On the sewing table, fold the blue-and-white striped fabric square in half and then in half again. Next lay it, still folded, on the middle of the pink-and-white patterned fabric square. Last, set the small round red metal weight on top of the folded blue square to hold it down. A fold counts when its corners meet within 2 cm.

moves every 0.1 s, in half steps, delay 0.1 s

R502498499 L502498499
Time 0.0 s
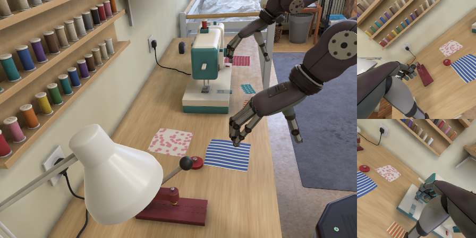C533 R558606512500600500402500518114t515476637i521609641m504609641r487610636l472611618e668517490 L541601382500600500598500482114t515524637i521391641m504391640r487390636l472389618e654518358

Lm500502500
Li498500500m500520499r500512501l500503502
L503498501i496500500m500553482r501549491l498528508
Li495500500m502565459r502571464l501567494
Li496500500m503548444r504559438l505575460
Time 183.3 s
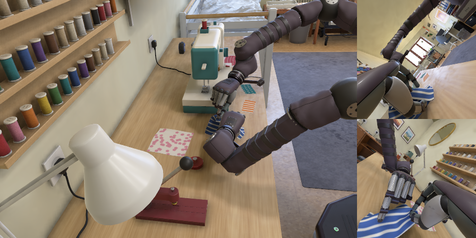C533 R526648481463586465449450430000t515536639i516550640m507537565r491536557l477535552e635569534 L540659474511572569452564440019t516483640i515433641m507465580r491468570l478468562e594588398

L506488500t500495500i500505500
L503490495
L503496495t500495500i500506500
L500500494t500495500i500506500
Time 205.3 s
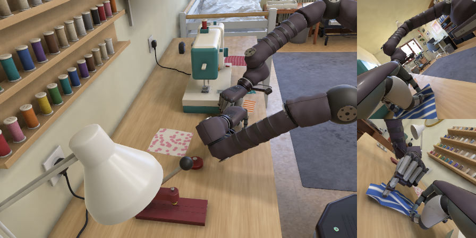C533 R533661490463590479432458440000t515536639i516550640m507537565r491536557l477535552e641570540 L548660474535582546451558435000t515468641i515454642m507463566r491464558l477465552e595597406

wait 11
R494498494500506500500 L496498489505498509500
R488500489500510500500 L487500479512494517500
R484502484 L483502474516492522500
R482502485 L486504475516494522500
L493502485511496515500
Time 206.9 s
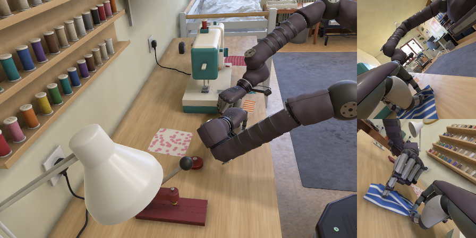C533 R530661489462590480429458443000t515536639i516550640m507537565r491536557l477535552e639570538 L545660472525581552448557437000t515468641i515454642m507463566r491464558l477465552e594590402

L498500492
hold
hold
hold
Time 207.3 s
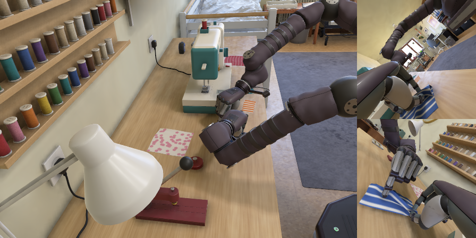C533 R529662488462590480429458444000t515536639i516550640m507537565r491536557l477535552e638570537 L544661471521581555446557438000t515468641i515454642m507463566r491464558l477465552e594589401

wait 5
R499498496t501508498i501491496m500500501r500500501
R498496492t501497500i500501499m500499502r500498505l501498504
R494496489t500483501i499514500m500498507r500498506l501498505
R494496489t500478501i499520501m499498512r500496509l501496508
R494496489t500481500m499499511r500497508l500498507
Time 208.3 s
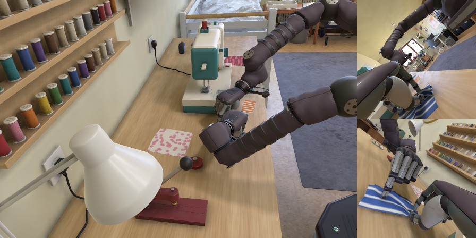C533 R528661487462590480429458444005t515527640i515558640m507535570r491534563l478533556e637570536 L544661471521581555446557438000t515468641i515454642m507463566r491464558l477465552e594589401

R494494489t500491500i500508500m500500507
R494494489r500500503
R494494489l500500501
R496496489
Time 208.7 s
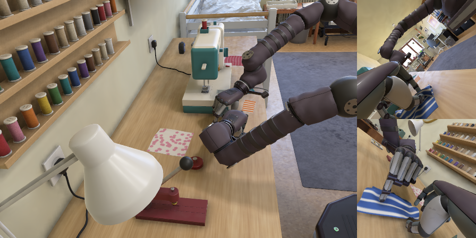C533 R527661485462590480429458444025t515513640i515570640m507535580r491532570l478532562e636570535 L544661471521581555446557438000t515468641i515454642m507463566r491464558l477465552e594589401

R496496489
R496496489
R494494489
R494494489
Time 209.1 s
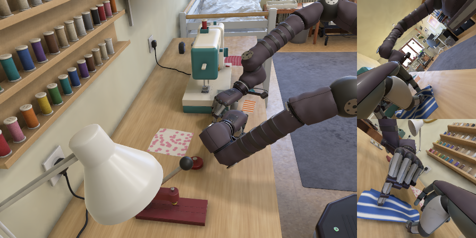C533 R526660484462590480429458444025t515513640i515571640m507535580r491532570l478531563e635570534 L544661471521581555446557438000t515468641i515454642m507463566r491464558l477465552e594589401

R497496490
R498496494
hold
R501498497
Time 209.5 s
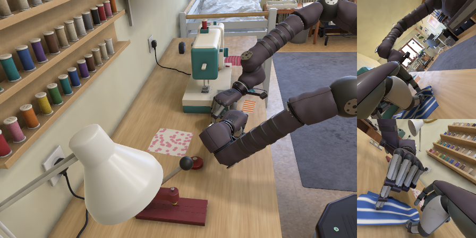C533 R525660482462590480429458444025t515513640i515571640m507535580r491532570l478531563e634569533 L544661471521581555446557438000t515468641i515454642m507463566r491464558l477465552e594589401

R501498497
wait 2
R502492499 L501496496t501488496i502511494m500500501
R503488501 L498494494t501499498i501498497m500501505r500502504l501502504
R505482503 L498492492t500513499i499480500m499502511r500502506l501502505
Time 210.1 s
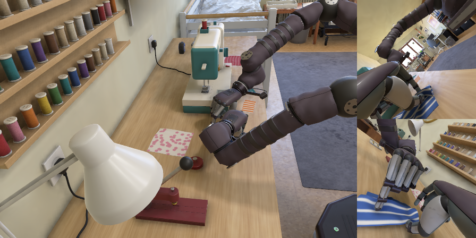C533 R525659482462590480429458444025t515513640i515571640m507535580r491532570l478531563e634569533 L544660470521581555446557438000t515467640i515453642m507463567r491464558l477465553e594589401

R505482503 L498490492t500519500i499479500m499501507r500504509l501504508
R505482503 L499490490t500518500i500480500r500503508l501502507
R503482503 L497490490t500509500m500500503r500501506l500501505
R503482501 L497492490m500501505
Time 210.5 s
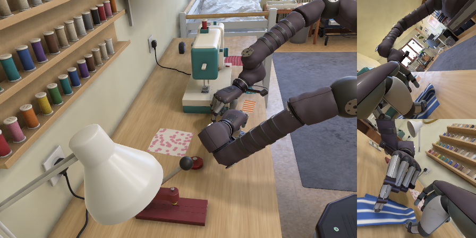C533 R526656483462590480429458443025t515513640i515571640m507535580r491532570l478531563e636566533 L543659469521581555446557438024t515486639i515430641m506464575r491468569l478469562e594589400

R503482501 L498492492m500501505
L499492492
L499490492t500499500
L498490492
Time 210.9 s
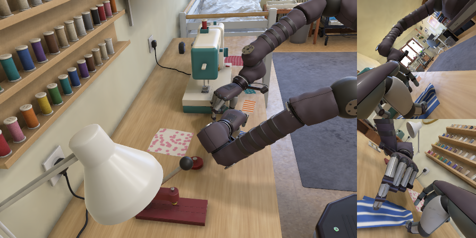C533 R526654483462590480429458444025t515513640i515571640m507535580r491532570l478531563e636565532 L542658468521581555446557438025t515487640i515429641m506465580r491468570l478469562e594589400

L498492492
R503498501 L498492492
L499492492
hold
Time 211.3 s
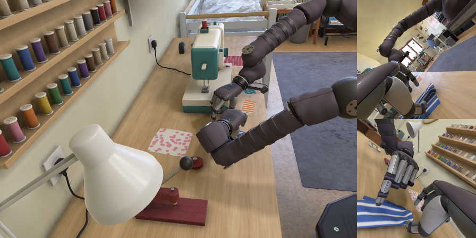C533 R526654484462590480429458444025t515513640i515571640m507535580r491532570l478531563e636565532 L542657467521581555446557438024t515486640i515429641m506465580r491468570l478469562e594589399

hold
L501498497
hold
hold
L507476489
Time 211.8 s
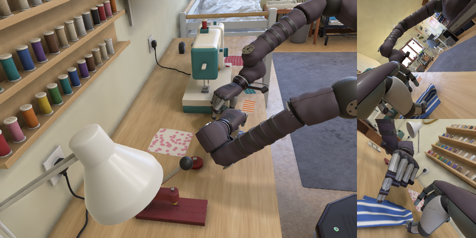C533 R526654484462590480429458444025t515513640i515571640m507535580r491532570l478531563e636565532 L541657466521581555446557438024t515486640i515429641m506465580r491468570l478469562e594589399

L509458482500498500500
L513456483504484501500
L517472488508468499500
L523484493512454498500
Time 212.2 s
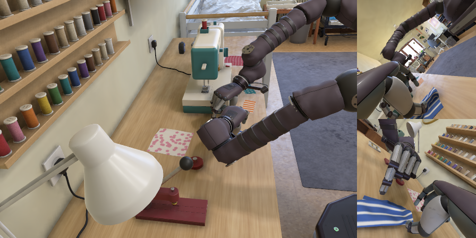C533 R526654484462590480429458443025t515513640i515571640m507535580r491532570l478531563e636565532 L542651464518580558449557436024t515486640i515429641m506465580r491468570l478469562e596576396

L526488496514446498500
L528492495514444498500
L528492495514442498500
L528494495514442498500
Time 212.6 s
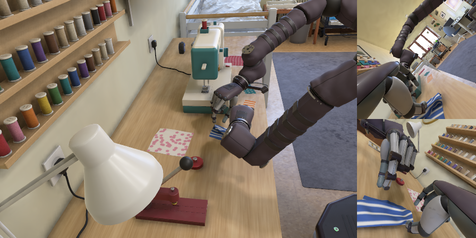C533 R526654484462590480429458444025t515513640i515571640m507535580r491532570l478531563e636565532 L545649464499574567472564428024t515486640i515429641m506465580r491468570l478469562e601560388

L528494497514442498500
L527496500514442498500
L527498500514442498500
L527500500514442498500
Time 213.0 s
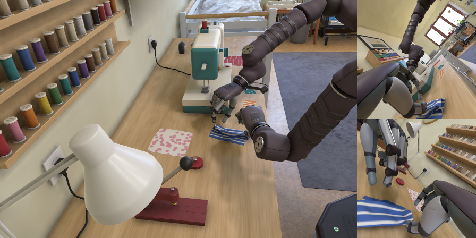C533 R526654484462590480429458443025t515513640i515571640m507535580r491532570l478531563e636565532 L548648464478569569495570429024t515486640i515429641m506465580r491468570l478469562e605553384

L527502500514442498500
L526502502514442498500
L524502503514442498500
L524504503514440498500
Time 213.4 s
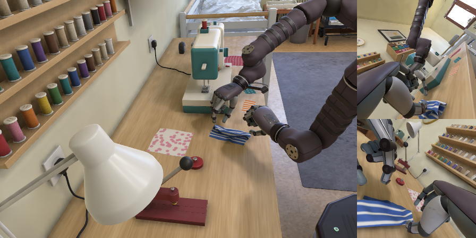C533 R526654484462590480429458443025t515513640i515571640m507535580r491532570l478531563e636565532 L552648464454563562523577440024t515486640i515429641m506465580r491468570l478469562e608549387

L524506503514440498500
L524506503514440498500
L522506503514442498500
L520506504514444498500
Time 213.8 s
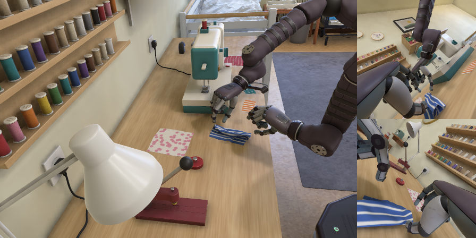C533 R526654484462590480429458444025t515513640i515571640m507535580r491532570l478531563e636565532 L555649464435559548543580458024t515486640i515429641m506465580r491468570l478469562e607552395

L516508505512450498500
R501498497 L507522510508466499500
L498538513
L491542511503494501500
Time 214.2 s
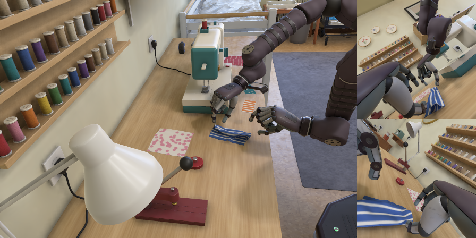C533 R526654484462590480429458444025t515513640i515571640m507535580r491532570l478531563e636565532 L557652464426558533553581476024t515486640i515429641m506465580r491468570l478469562e604559403

L488532510
L491516505
hold
L499500498
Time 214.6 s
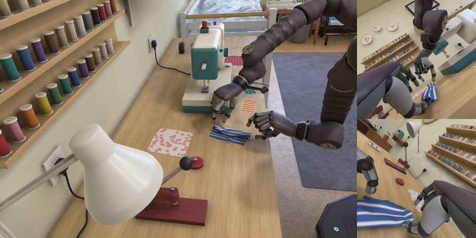C533 R526654483462590480429458444025t515513640i515571640m507535580r491532570l478531563e636565532 L555657466425557533553582477024t515486640i515429641m506465580r491468570l478469562e602564405

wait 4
L500498500
hold
hold
hold
L494502506
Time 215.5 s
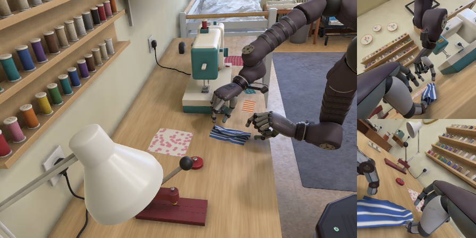C533 R526654483462590480429458444025t515513640i515571640m507535580r491532570l478531563e636565532 L555657466425557533553582477024t515486640i515429641m506465580r491468570l478469562e602564405

L485504511
L477504514
L475502512
L474498510
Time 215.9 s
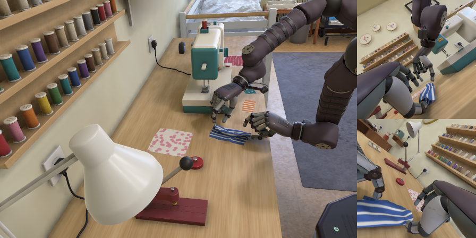C533 R526654483462590480429458444025t515513640i515571640m507535580r491532570l478531563e636565532 L551658468425557533553582477024t515486640i515429641m506465580r491468570l478469562e602565406

L476498510
L475496508
L477496507
L478492503
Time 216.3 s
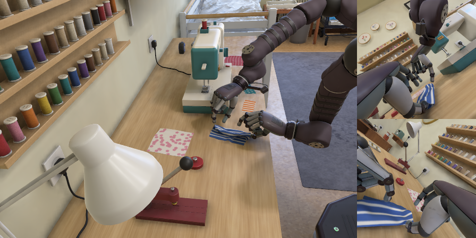C533 R526654483462590480429458444025t515513640i515571640m507535580r491532570l478531563e636565532 L546658470425557533553582477024t515486640i515429641m506465580r491468570l478469562e602566406

L481488500
L480486492
L481486485
L481490479
